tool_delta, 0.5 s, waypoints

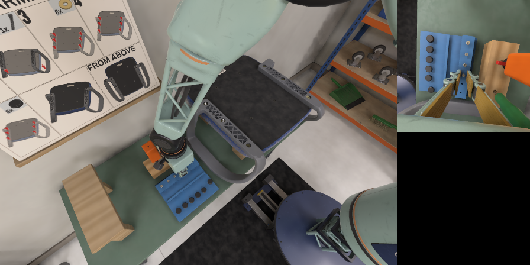R -88 783 262, 0 100 0, -62 0 79, 20. Base. Camera 841, -1 87 50, 100 1 0

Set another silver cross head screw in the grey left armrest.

R500500498500500500480 B500500500
